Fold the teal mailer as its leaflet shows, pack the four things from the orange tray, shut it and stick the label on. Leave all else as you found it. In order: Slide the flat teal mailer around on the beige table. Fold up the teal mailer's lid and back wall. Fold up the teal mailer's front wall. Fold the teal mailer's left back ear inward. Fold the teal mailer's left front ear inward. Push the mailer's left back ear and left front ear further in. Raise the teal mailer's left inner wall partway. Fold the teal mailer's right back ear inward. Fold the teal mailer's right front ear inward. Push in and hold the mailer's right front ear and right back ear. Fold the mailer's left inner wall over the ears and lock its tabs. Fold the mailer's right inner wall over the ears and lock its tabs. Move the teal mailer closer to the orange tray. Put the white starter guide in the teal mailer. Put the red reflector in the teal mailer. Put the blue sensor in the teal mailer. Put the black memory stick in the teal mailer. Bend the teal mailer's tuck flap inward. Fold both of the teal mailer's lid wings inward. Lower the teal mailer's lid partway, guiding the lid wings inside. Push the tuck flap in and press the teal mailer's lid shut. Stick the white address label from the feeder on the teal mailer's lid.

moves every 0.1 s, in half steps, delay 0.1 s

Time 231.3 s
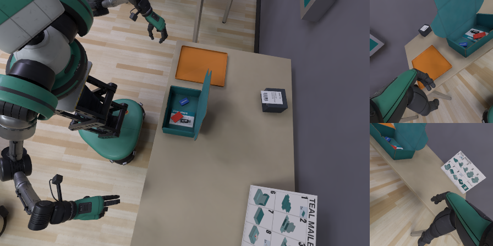C570 R434705241500600500600500509087t514497624i523600626m507600625r490540566l478539560e347697270 L478700441488599496403489521028t515475624i523432625m506432625r490459566l479461559e397692484

R569444578500504497500i500489499m500488500
R575440586500506497500i500489500m500488500
R577440588501506496500i500488500m500488500
R578440586501506496500t499501498i500488500m500489500
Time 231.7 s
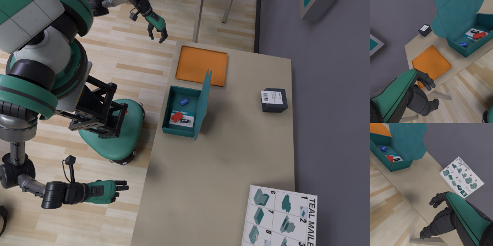C570 R448694257502600499600498506065t516505625i523585625m506584625r490540566l478539560e356691261 L479700441488599496403489521028t515475624i523432625m506432625r490459566l479461559e397692484

R577440585500506494500t499507499i500495500m500495500
R578438586500506494500t500512500i500496500m500496500
R574442585t500507500i501500500m500499500
R555454564501504496500t500504500i500495499m500496499r500500499l501500499
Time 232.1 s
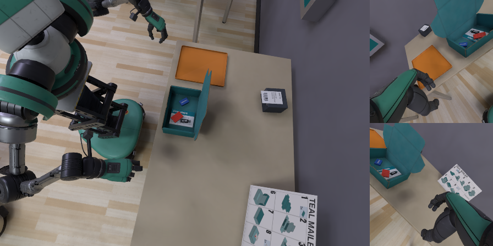C570 R464682274504600499600496502049t515513624i523577625m506576625r490540566l478539560e369672248 L478700441488599496403489521028t515475624i523432625m506432625r490459566l479461559e397692484

R538470542i500499500m500499500r499500500
R526480528504502496500t500501500r500500501
R525480524503502497500t501509499i500497500m500497499r500500499e530474495
R526480525503502497500t500502500i500500501m500501500r501500500e551524505
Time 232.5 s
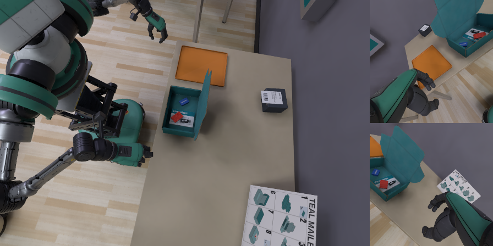C570 R471676282506600499600494499045t515515624i524575625m506575625r490540566l479539559e374658244 L478700441488599496403489521028t515475624i523432625m506432625r490459566l479461559e397692484

R527478529t500504500i500498500m500499500
R539472540501502499500t500499501i500502500m500502501r500500501l500500501
R558454564500504497500
R574442582499506496500e648518551
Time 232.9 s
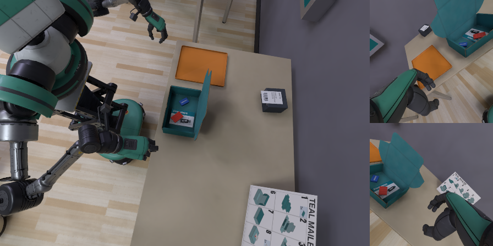C570 R478671289507600500600493498040t515519624i524574625m506574625r490540566l479539559e393667249 L478700441488599496403489521028t515475624i523432625m506432625r490459566l479461559e397692484

R578440589499506496500
R578442586499506496500
R580448588500506494500
R585458585500506494500
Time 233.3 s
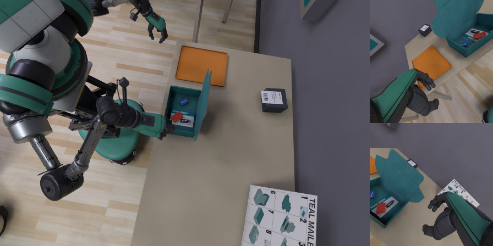C570 R496658308509600499599491493042t515518625i524575625m506575625r490540566l479539560e420664262 L479700441488599496403489521028t515475624i523432625m506432625r490459566l479461559e397692484

R592476583500506494500
R599494582500506494500
R602504579500506494500
R602510576501506493500
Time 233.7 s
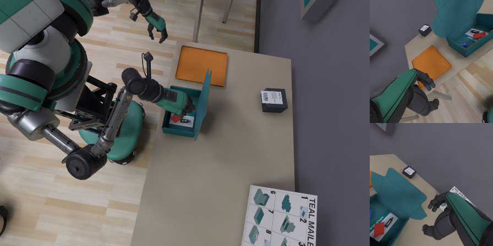C570 R513655323511599498599489489042t515518625i524575625m506575625r490540566l479539560e436659279 L479700441488599496403489521028t515475624i523432625m506432625r490459566l479461559e397692484

R599512573501506493500
R585510562503506494500
R565508548501506496500
R542506529
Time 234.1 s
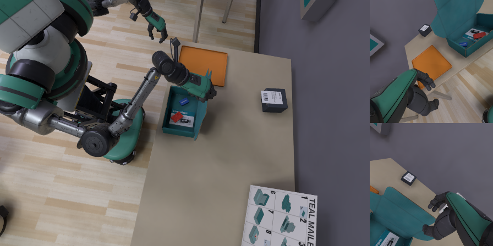C570 R531657337513599498598487485042t515518625i524575625m506575625r490540566l479539560e444654295 L479700441488599496403489521028t515475624i523432625m506432625r490459566l479461559e397692484

hold
hold
hold
hold
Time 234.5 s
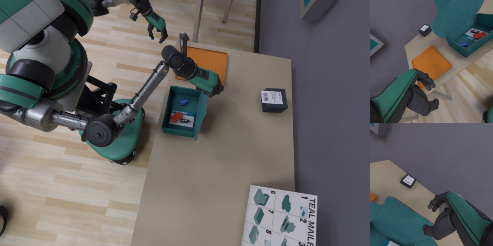C570 R535658339514599497598486484042t515518625i524575625m506575625r490540566l479539560e445653297 L479700441488599496403489521028t515475624i523432625m506432625r490459566l479461559e397692484

R507520498
R511536497500500503500
R513548496501500504500
R511544497e499514496
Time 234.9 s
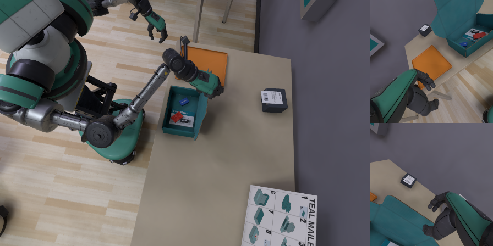C570 R536662339513599497598487484042t515518625i524575625m506575625r490540566l479539560e444656297 L478700441488599496403489521028t515475624i523432625m506432625r490459566l479461559e397692484

R511546497500500503500
R511540497500500503500
R507526498
hold
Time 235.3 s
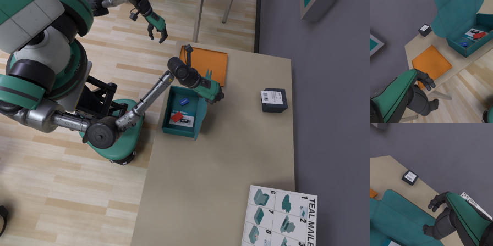C570 R538671338511599498598489484042t515518625i524575625m506575625r490540566l479539560e444658297 L479700441488599496403489521028t515475624i523432625m506432625r490459566l479461559e397692484

hold
hold
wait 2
R497500500
hold
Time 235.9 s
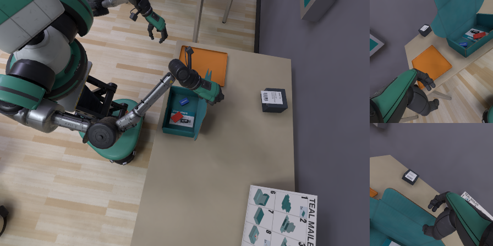C570 R538672338511599498598489484042t515518625i524575625m506575625r490540566l479539560e444659297 L479700441488599496403489521028t515475624i523432625m506432625r490459566l479461559e397692484

hold
R500498500
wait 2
Rt500506500i500495500m500495500
hold
Rt500506500m500495500
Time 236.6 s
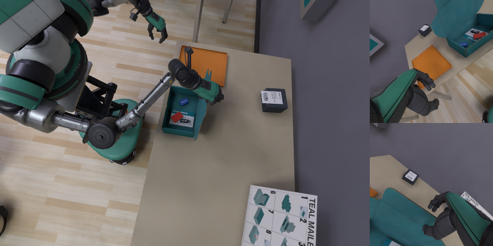C570 R538672338511599498598489484037t515521625i524573625m506573625r490540566l479539560e444659297 L479700441488599496403489521028t515475624i523432625m506432625r490459566l479461559e397692484

Rt500505500i500495500m500495500
Rt500505500m500495500
Rt500505500i500496500m500495500
Rt500505500i500495500m500495500
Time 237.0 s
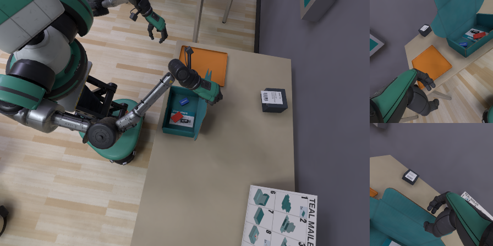C570 R538672338511599498598489484024t515528625i524567625m506566625r490540566l479539560e444659297 L479700441488599496403489521028t515475624i523432625m506432625r490459566l479461559e397692484

Rt499505500m500495500
Rt499505500i500495500m500495500
Rt500505500i500495500m500495500
Rt500506500i500495500m500495500
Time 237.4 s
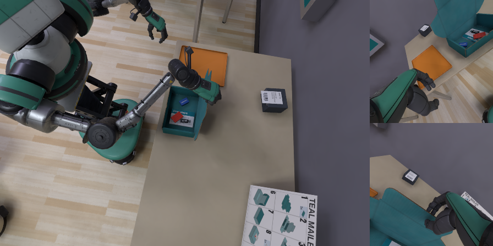C570 R538672338511599498598489484013t515533625i524562625m506560625r490540566l479539560e444659297 L479700441488599496403489521028t515475624i523432625m506432625r490459566l479461559e397692484

Rt500506500i500495500m500495500
Rt500506500i500495500m500495500
Rt500506500i500495500m500494500
Rt500502499i500495500m500499500
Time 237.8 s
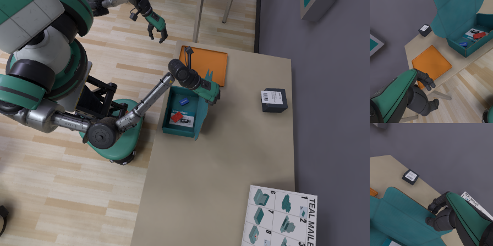C570 R538672338511599498598489484002t515539625i524556626m506555626r490540566l479539560e444659297 L479700441488599496403489521028t515475624i523432625m506432625r490459566l479461559e397692484

Rt501508497i499497499m500496498r500500499l500500499
Rt502521491i498492496m499490494r500500497l500500498
Rt504533484i497487493m498485491l501500497
Rt505536481i496484492m498483490r500500497
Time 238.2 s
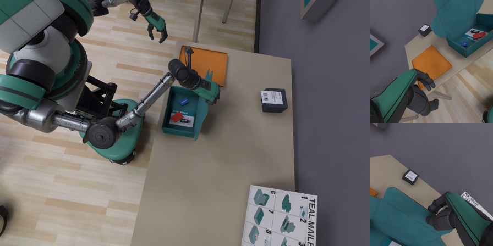C570 R538672338511599498598489484000t515541624i524554625m508554625r490540564l479539558e444659297 L479700441488599496403489521028t515475624i523432625m506432625r490459566l479461559e397692484

R497498500500500497500r500500497l501501497
R484500502497500483500t504534482r500500497
R469502503494500466500r500500497l500500498
R456508505493502452500i502483492r500500497l500500498
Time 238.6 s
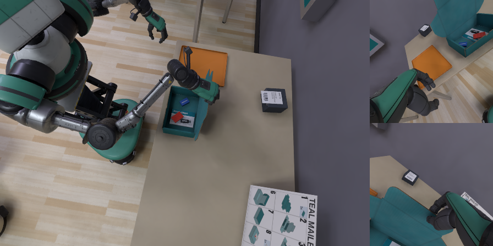C570 R537672339518598497597481485000t513542624i518554625m506554625r490540561l479540555e442663292 L479700441488599496403489521028t515475624i523432625m506432625r490459566l479461559e397692484

R453514505492502445500
R455524507492500442500m499482489r500501497l500501498
R459534508490500444500i492486494l500501498e450556451
R465546508490500444500e448556461
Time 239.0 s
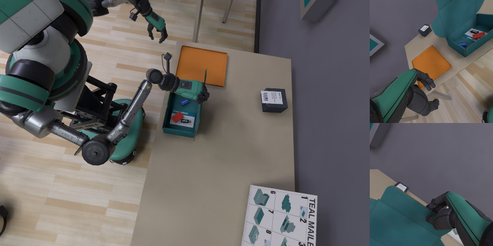C570 R529673339554584491582445486000t516542624i529554625m506554626r490540558l479540553e432674281 L478699441488599496403489521028t515475624i523432625m506432625r490459566l479461559e397692484

R470558505490500444500t503532483i492484493r499501499l500501499e450558474
R479568502492500445500e452560484
R487576499490500446500e459556497
R497578497490500446500t505529484i499480491m499479489r500501499l500501499e468550508
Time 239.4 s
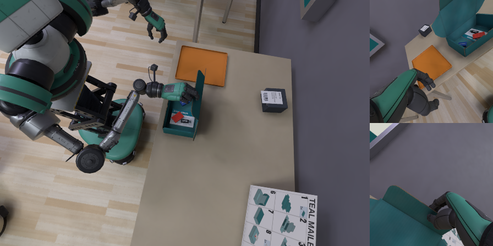C570 R523678341583555487554416491000t515546623i521558626m506557626r490541557l478541552e423685277 L478700441488599496403489521028t515475624i523432625m506432625r490459566l479461559e397692484

R504572496492502445500e481544520
R507566496492502448500t505532482m499481490r500501499e495534531
R508558500492500453500i493484493r500501499
R508544500494498472500
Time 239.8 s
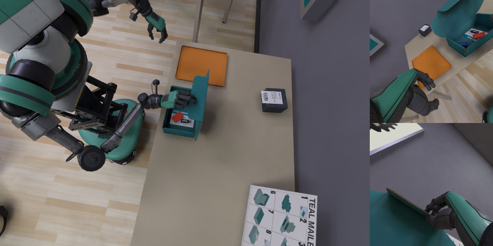C570 R523688340598514484514401497000t518543624i528555625m506557626r490542556l478542551e422692282 L478699441488599496403489521028t515475624i523432625m506432625r490459566l479461559e397692484

hold
R506518500t503534481i494482492
hold
hold
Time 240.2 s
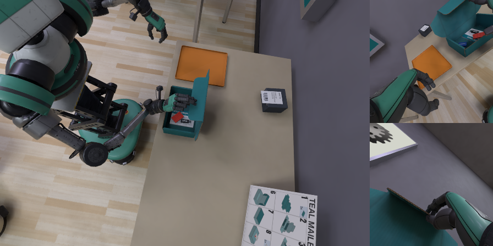C570 R524690341598507484507400498000t515544624i520557626m506558626r490543556l478542551e422692284 L478700441488599496403489521028t515475624i523432625m506432625r490459566l479461559e397692484

R503502497500500500500
hold
R503504497
hold
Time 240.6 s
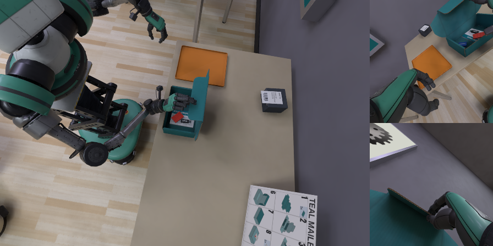C570 R524689341599506485506400499000t515544624i519557626m506557626r490543556l478542551e422692284 L478700441488599496403489521028t515475624i523432625m506432625r490459566l479461559e397692484

R500500500500500500500
hold
hold
hold
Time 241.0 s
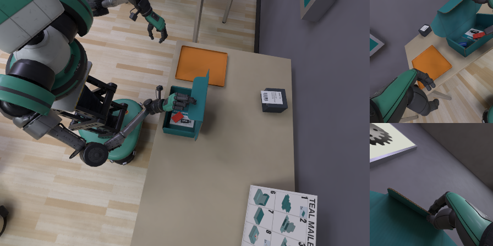C570 R523688341599505485505400499000t515544624i519556625m506557626r490543556l478542551e422692284 L478700441488599496403489521028t515475624i523432625m506432625r490459566l479461559e397692484

hold
Rt502518492i501490496m500490496 Lt500506500i500493500m500493500
Rt501500500i500499500m500499500 Lt500509500i500490500m500490500
Rt500499500i500501500m500501500
Rt500499500i499502500m499501500 Lm500496500
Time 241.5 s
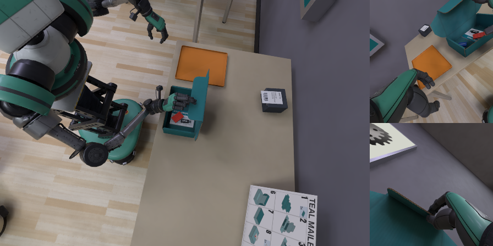C570 R523688341599505485505400499002t515542624i519559626m506559627r490543556l478542551e422692284 L478700441488599496403489521046t515483624i523423625m506422625r490459566l479461559e397692484

Rt500498499i499502499m500501499
Ri499502499m500502499
Rt500489500i501508499m500507498r500499504l500499503
Rt500483501i501514500m500513499
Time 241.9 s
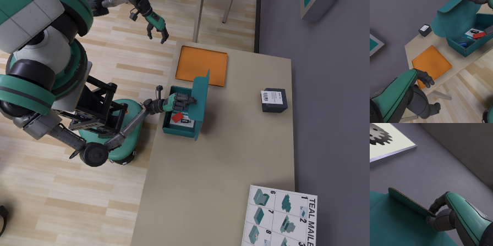C570 R523689341599506485505400499009t515539624i519563625m506563626r490543556l478542551e422692284 L478700441488599496403489521047t515484624i523422625m506422625r490459566l479461559e397692484

Rt500480501i505520499m500518498r500498507l501498506
Rt500483500i505521498m500518498r500499504l501499503
Ri506516498m500513498r500500502
R501500499i502504500m500507499r500500502l500500502
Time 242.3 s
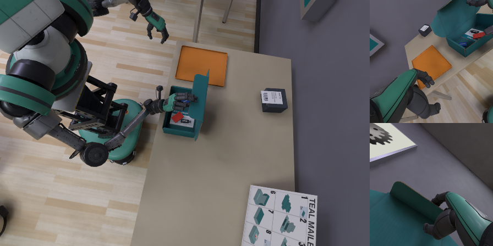C570 R524689341599506485506400499053t515518624i524587624m506586624r490541562l479540556e422692284 L479700441488599496403489521047t515484624i523422625m506422625r490459566l479461559e397692484

Ri500494501m500501499
Ri499490501m500498500r500500502
Ri499490501m500493501r500500502l500500501
Ri499492501m500491502l500500501
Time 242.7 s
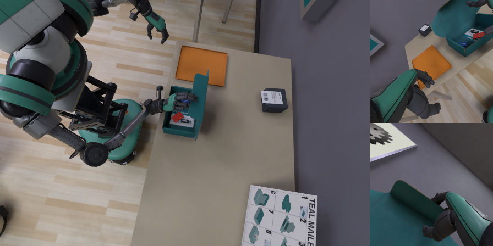C570 R524689341599506485506400499053t515516624i524583625m506586624r490541564l478540558e422692284 L478700441488599496403489521047t515484624i523422625m506422625r490459566l479461559e397692484

Ri499493501
Ri499493500m500495501r500499501
Rl501499501
Rm500497500
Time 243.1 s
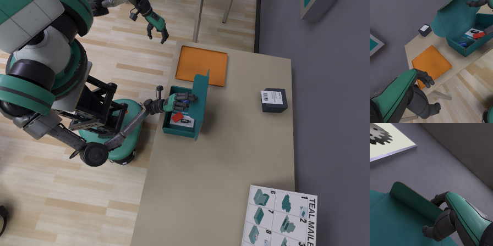C570 R524689341599506485506400499047t515516624i524578626m506579625r490540566l478540559e422692284 L478700441488599496403489521047t515484624i523422625m506422625r490459566l479461559e397692484

R493506502500500506500 L506498497497500500500
R479514502502502510500i499497500m501497500 L515494493494500500500
R455514498503500511500i499498500 L528490485489498500500
R432506490507496513500 L542486479484498502500
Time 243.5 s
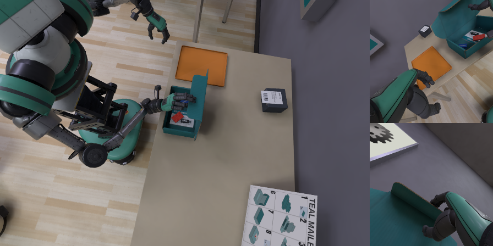C570 R519691341598511484511401498046t515516624i523577626m507578626r490540566l479539560e420693282 L481699439488599492403490521047t515484624i523422625m506422625r490459566l479461559e400691485

R422498469516490521500 L557484472477498500500
R424492444528484535500i500499499e429470407 L569478466473498499500
R432490424535480542500i500500499m499499499e419446394 L576476462469496501500
R435492418538478545500i500501499e412428396 L581476459468496502500
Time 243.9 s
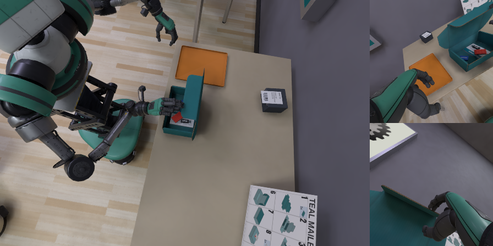C570 R503691330593536500536409481045t515516624i523576625m507576625r490540566l479539560e406688265 L496694431487595472403493521047t515484624i523422625m506422625r490459566l479461559e411689484

R440492421538478545500i501501500 L584476459466496501500
R448492422536478546500m500501500 L583476460467496499500
R467490421536478546500i501501501 L583476460467496499500
R493486421536478546500 L581476459467496499500
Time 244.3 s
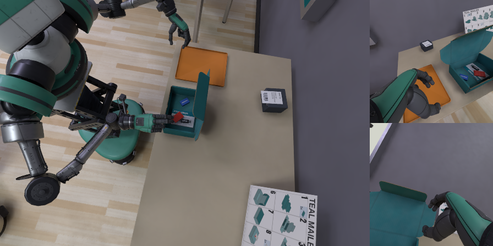C570 R494690317578558523562428469046t515516624i524577625m506577625r490540566l479539560e387670248 L511690424486588454402496521047t515484624i523422625m506422625r490459566l479461559e425689477

R520484427533478543500m500501500 L577478460467496499500
R538482437530482538500 L567482465473496499500
R546484444526484533500 L560486469476496499500
R546484452525486529500 L553488473480496500500
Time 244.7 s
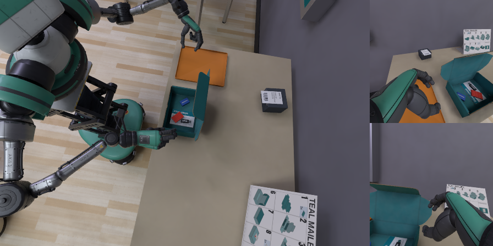C570 R499688305557569545582455466047t515516624i524578626m506578625r490540566l479539560e381657245 L524686416487577438402499519047t515484624i523422625m506422625r490459566l479461559e435690468

R540484458520488525500 L545490476483496500500
R537486464517490522500e527476501 L539490479486498500500
R536488463517490522500 L536490479487498499500
R540488464517490522500 L538492478487498499500
